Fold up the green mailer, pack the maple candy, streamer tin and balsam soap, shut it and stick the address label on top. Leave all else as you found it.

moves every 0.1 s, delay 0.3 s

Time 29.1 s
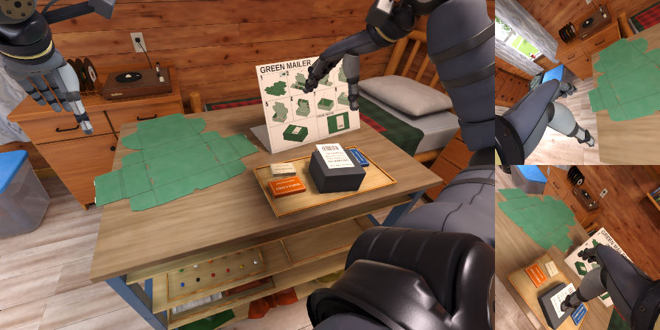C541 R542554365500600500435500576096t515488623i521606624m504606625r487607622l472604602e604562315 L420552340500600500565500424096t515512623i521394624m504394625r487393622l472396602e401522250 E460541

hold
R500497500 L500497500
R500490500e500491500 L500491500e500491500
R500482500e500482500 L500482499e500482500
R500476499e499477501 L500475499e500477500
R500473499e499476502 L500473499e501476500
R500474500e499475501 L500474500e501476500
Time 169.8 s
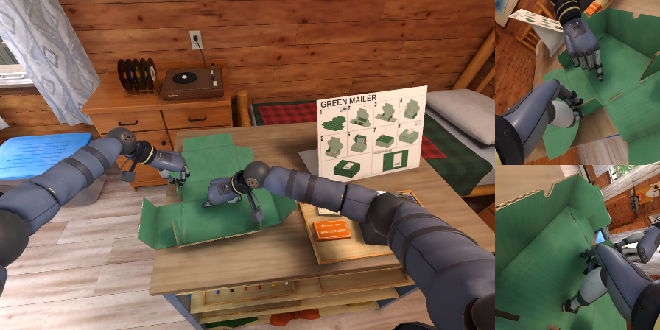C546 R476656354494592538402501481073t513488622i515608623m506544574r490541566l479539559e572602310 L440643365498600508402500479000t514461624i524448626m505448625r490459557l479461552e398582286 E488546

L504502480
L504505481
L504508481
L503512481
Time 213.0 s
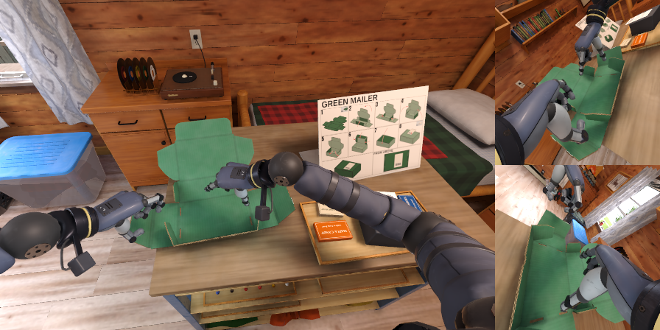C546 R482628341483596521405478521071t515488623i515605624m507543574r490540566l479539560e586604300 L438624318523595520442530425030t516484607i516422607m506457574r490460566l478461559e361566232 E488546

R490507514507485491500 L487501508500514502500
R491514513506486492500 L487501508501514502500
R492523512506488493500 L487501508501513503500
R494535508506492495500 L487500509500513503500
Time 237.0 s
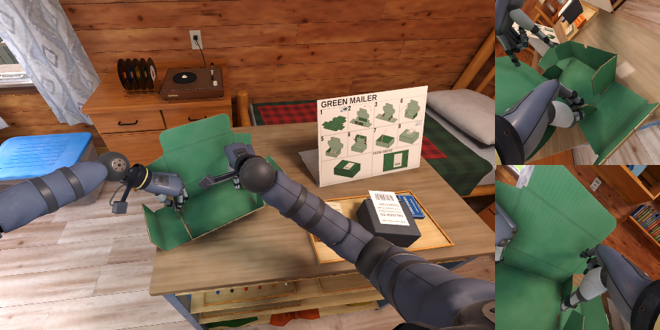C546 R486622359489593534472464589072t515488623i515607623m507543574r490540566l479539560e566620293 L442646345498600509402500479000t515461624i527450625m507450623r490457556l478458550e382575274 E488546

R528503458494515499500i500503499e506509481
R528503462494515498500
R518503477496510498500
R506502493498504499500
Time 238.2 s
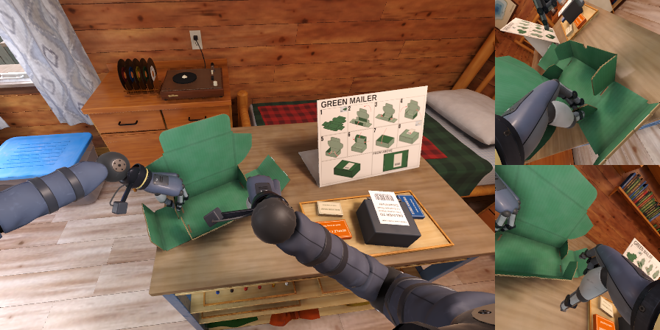C546 R501623331498597524494476597070t515488623i516603625m506543577r490540567l479539560e569627280 L442646345498600509402500479000t515461624i527450625m507450623r490457556l478458550e382575274 E488546

Rm500534507r499549515l492557518
Rm500517500r502525500l497535498
Rr502509498l501512495
R500503505500499500500l500509495
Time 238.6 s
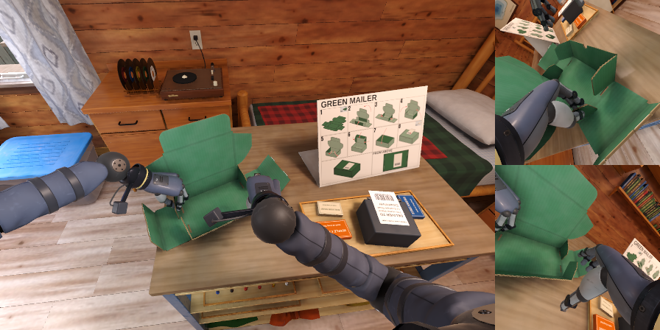C546 R501623331498597524494476597096t515488623i521606624m504595626r486592624l473578610e569627280 L442646345498600509402500479000t515461624i527450625m507450623r490457556l478458550e382575274 E488546

R503510517501492500500
R508518530501485500500l499506497
R511523538502482500500
R509525539503483501500
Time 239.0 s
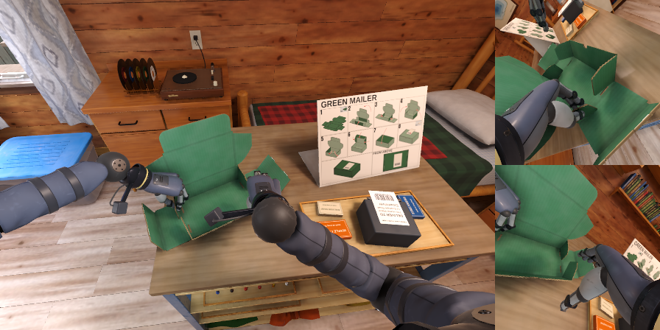C546 R501623332498597524493476597096t515488623i521606624m504606626r488606622l473599605e570627280 L442646345498600509402500479000t515461624i527450625m507450623r490457556l478458550e382575274 E488546

R500531535507489502500
R491534531509495503500
R484523530505498502500
R483507532498499500500e481498521
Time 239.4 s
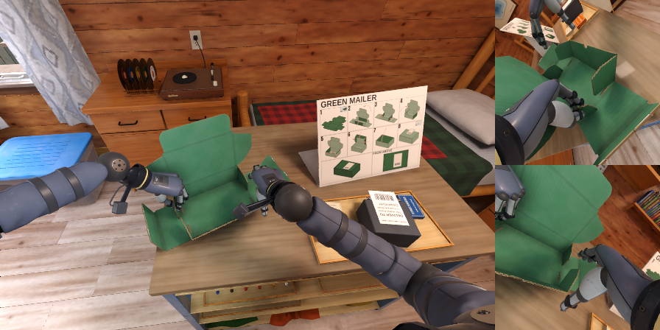C546 R505633347492596527470472591096t515488623i521606624m504607626r488607621l472604602e584621280 L442646345498600509402500479000t515461624i527450625m507450623r490457556l478458550e381575274 E488546

R488501524494500498500e484494524
R495505512492501497500e490495517
R498506505492500497500
R498506505492500498500
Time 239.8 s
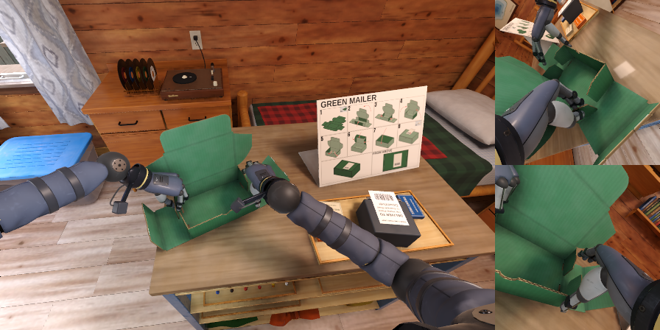C546 R499640359490595530467469589096t515487623i521606624m504607626r488607621l472604602e581622282 L442646345498600509402500479000t515461624i527450625m507450623r490457556l478458550e382575274 E487546

R498507505491500497500
R498507505491500497500t500503501
R498508505491500497500t500504501
R499509505492501497500
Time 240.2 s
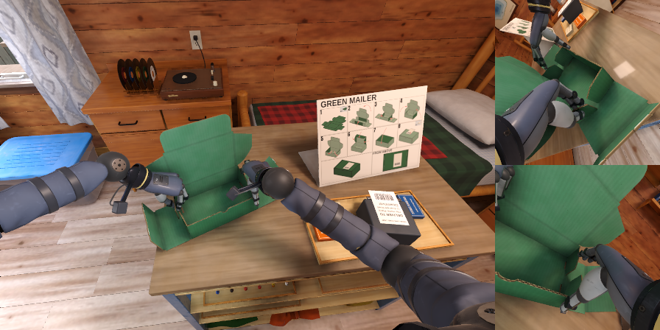C546 R499642360494598518467481592096t515486622i521606624m504607626r488607621l472605602e578619289 L442646345498600509402500479000t515461624i527450625m507450623r490457556l478458550e382575274 E487546

R500510505494501497500t501504502
Ri500498501
hold
Ri500497501
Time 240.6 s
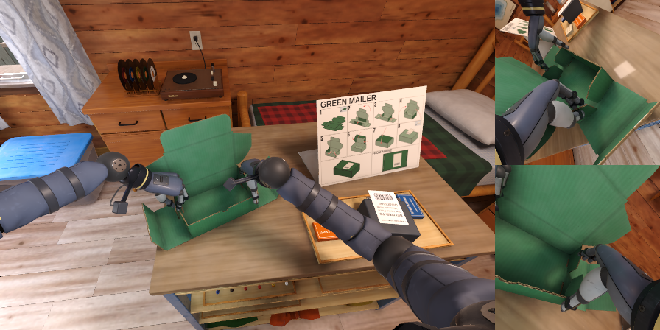C546 R498642361496599509466490593096t515488623i521607624m504607626r488607621l472604602e574618293 L442646346498600510402500479000t515461624i527450625m507450623r490457556l478458550e382575275 E488546

R500511502496501498500 L497514499498502500500
R501511494496505498500i499496502 L496514499498505500500
R501511486496509498500 L494514498498509500500
R500509480496510498500t502502501i499492503 L493514497498511500500
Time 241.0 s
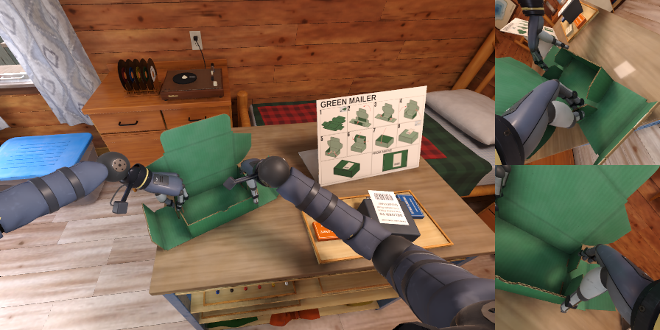C546 R498642361497600509466490593096t515487623i521608623m504607626r488607621l472604602e574618294 L442646346498600510402500479000t515461624i527450625m507450623r490457556l478458550e382575275 E488546

R500507478496511498500i499489504 L493513497498511501500
R499505478498511499500t501500500i500495502 L494513497498511501500
R498502478499510500500t499498499i500503499m501499500 L494513497498511500500
R498501478499510500500t499497499 L495513497498511500500
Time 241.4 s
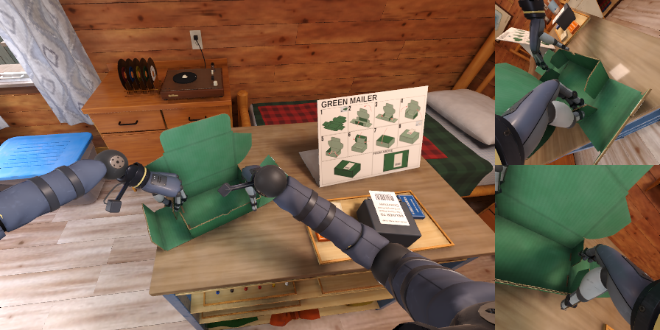C546 R499644354499600507477493597096t516490624i521604625m504607625r488607621l472605602e573620290 L441646345500600510400501491000t515461624i527450625m507450623r490457556l478458550e382576274 E488546

R498500480499510499500i500504499 L495513496498511501500
R498501488499506499500 L496513497497508501500e507502505
hold
hold
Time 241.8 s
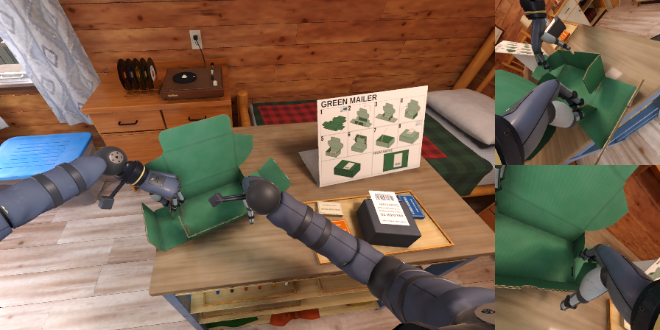C546 R498644344499600506492494599096t515488623i521604625m504607625r488607621l472605602e570624285 L440646344501599510400500505000t515462624i527450625m507450623r490457556l478458550e384577275 E488546

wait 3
R498501502
R498502503
R498502503
hold
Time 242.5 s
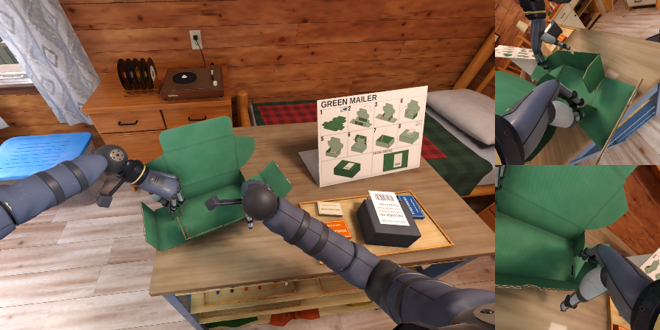C546 R498644342500600506495494600096t515488623i521606624m504607625r488607621l472605602e569625283 L439646344501600509400500509000t515462624i527450625m507450623r490457556l478458550e385577277 E488546

hold
R499489501e500497507 L498513498498496500500
R500479501 L498512498498491500500
R501477502502498500500 L498512499498489501500
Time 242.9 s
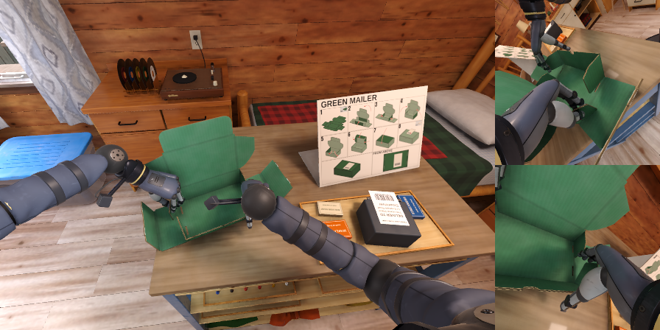C546 R498644342500600506495494600096t515488623i521606624m504607625r488607621l472605602e568625283 L439646344501600509400500509000t515462624i527450625m507450623r490457556l478458550e385577277 E488546

R503483503503495500500 L499511499498489501500
R505488503504494501500 L499511500499489500500
R505491503504494501500 L499510500499488500500
R505493503503494500500 L499509501499488500500
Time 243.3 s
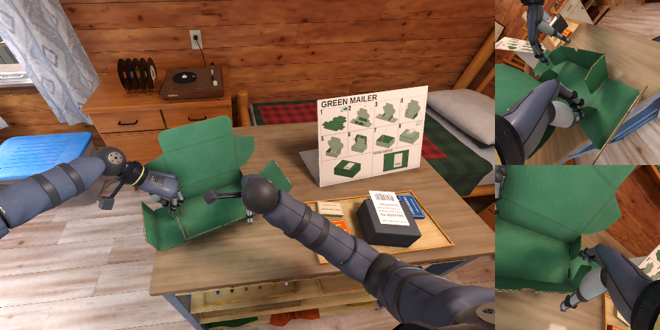C546 R498637342500600507494493600096t515488623i521606624m504607625r488607621l472605602e568624286 L439646344500600509400500498000t514461624i527450625m507450623r490457556l478458550e383576275 E488546

R504493504503495500500 L500509502498488500500e497497497
R504492504504495501500 L500509502498488500500e498496499
R505492503504494501500 L500509503498488500500
R505493503504494501500 L505511505499489500500
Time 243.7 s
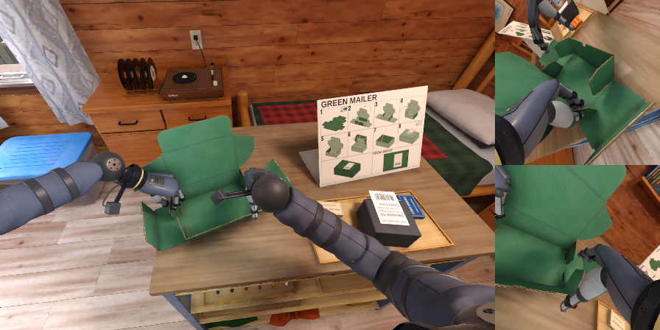C546 R500632343498599513485487598096t515488623i521606624m504607625r488607621l472605602e573622287 L440646344498600509402500481000t513461624i526452625m508449623r490457556l478458550e381575273 E488546

R504494504503494501500 L510513506499491500500i493512494
R502497504 L508513506
R500500504501499500500 L503513503498498499500
hold
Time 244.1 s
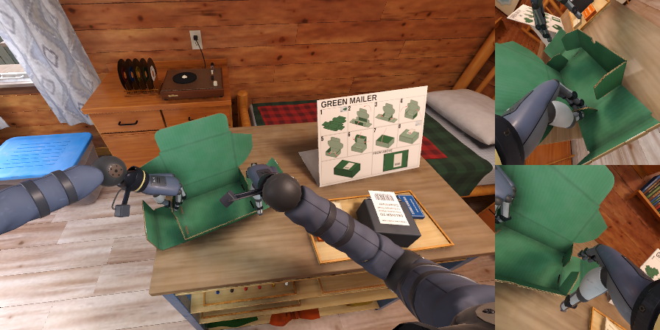C546 R502629344496598519478481596096t515488623i521606624m504607625r488607621l472605602e579620287 L441646345497600509406500465000t513461624i527452625m508449623r490457556l478458550e379573272 E488546

L499513501
hold
hold
R501502503
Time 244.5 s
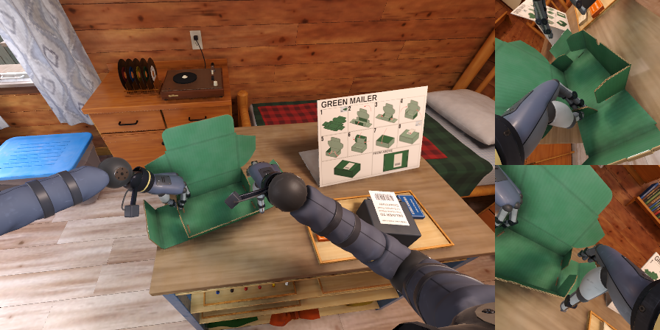C546 R503627345495598521475479594096t515488623i521606624m504607625r488607621l472605602e581620286 L444646346497600509408501460000t513462624i526452625m508449623r490457556l478458550e380573273 E488546

R501503504
hold
hold
hold
Rt500499500i500501500
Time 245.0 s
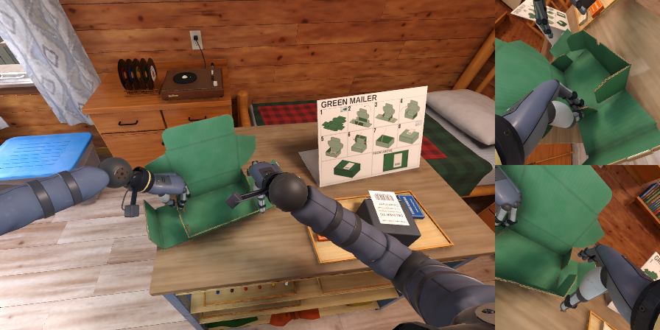C546 R503628345495598521475479594096t515488623i521606624m504607625r488607621l472605602e581620286 L444646346497600509408501460000t513462624i526452625m507449623r490457556l478458550e380573274 E488546

Rt500494498i500507497m500504498r500501500
Rt499486493i500514492m500511493r499507496l500504497
Rt501481488i500519488m500517489r500516490l499511492
Rt500483486i500518486m500516488r500518487l499514488
Rt502489490i500513489r500511491l498515486
Rt499495495m500508494r500507494l499509491
Rt499498498i500503496r500505495
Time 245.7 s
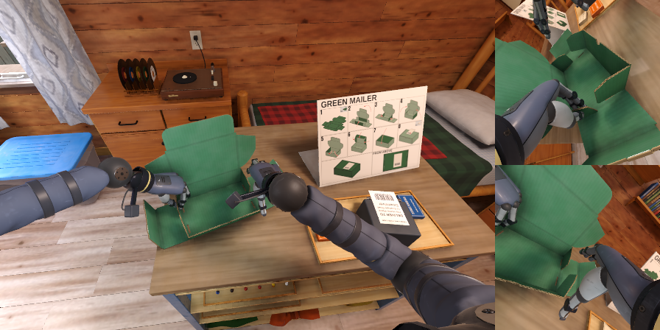C546 R503628345495598521475479594096t515474616i521617619m504617619r487615617l472608600e581620286 L444646346497600509408501460000t513462624i526452625m507449623r490457556l478458550e380573273 E488546

Rl499504496
R499501503t500506505i500488508m500491507r500491507l501491508 L499512502
R498501503t500512509i500487510m500487510r500489510l502489510 L500510503
R497502504t500512509i500488510m500487510r500489509l502491509 L501507503498499500500
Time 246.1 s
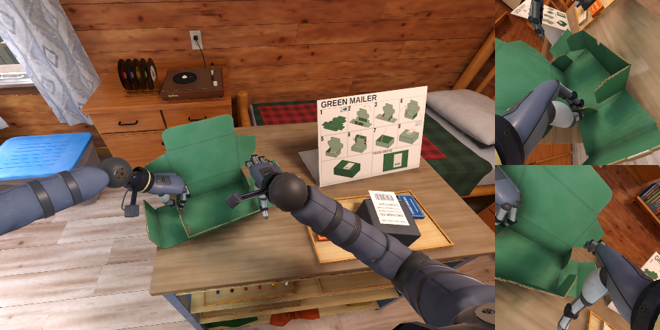C546 R503628345495598521475479594096t515464607i521629608m504630609r488629606l470621588e581620286 L444646346497600509408501460000t513462624i526452625m508449623r490457556l478458550e380573273 E488546

R496502504500500500500t500509506i500491506m500492505r500490507l501497503 L500505503
R497501503m500494504r500494504l500497502 L498504503
R497500502501500500500t500504502m500496502r500496503 L495503502
R497500501t500504502 L493504502
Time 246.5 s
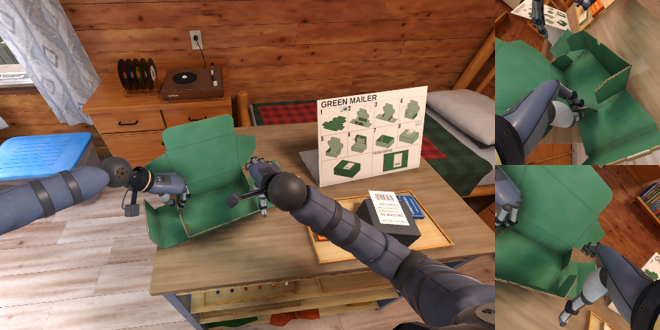C546 R503628345495598521475479594096t515474615i521618617m504619618r488619614l472612596e581620286 L444646346497600509408501460000t513462624i527452625m508449623r490457556l479458550e381573274 E488546

R496500501501499501500t500501501i500498501m500498501 L492505501
R496501501t500505501i500493503m500496501 L491505501
R496501502t500497499i501500500m499500500 L490505501
R496501502t500500501m500501500 L491506501
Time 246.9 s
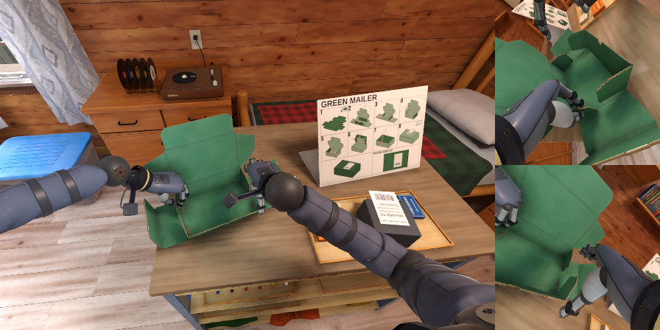C546 R502627345495597522475478594096t515481619i521612620m504613622r488613619l472609598e579620286 L443645346497600508408501460000t514461624i527452625m508448624r490457556l478458550e380572273 E488546

R496500501501500500500i500504499 L492508501i494511495m497514493
R496501501t500502501 L493510501
R496501501 L494512501
L495513502i494509496m498515492
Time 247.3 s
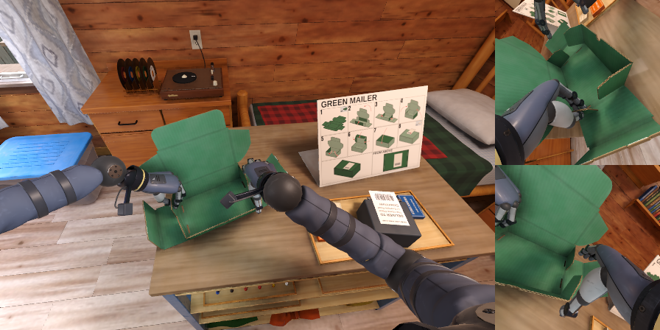C546 R500627346494597522474477594096t515480619i521610621m504611622r488613619l472609598e578620286 L440645346497600508408501460000t513461624i526453624m508447624r490457556l478458550e379573271 E488546

R498501503 L495513502498499501500i494510495m498514493
hold
hold
hold
